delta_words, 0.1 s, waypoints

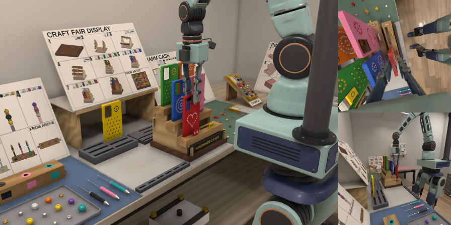R 80 358 1154, 2 100 -2, 74 -3 -68, 23. Base. Camera 575, 0 34 94, 100 0 0

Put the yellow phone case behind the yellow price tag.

R up 30 tipaway 0 B500500500
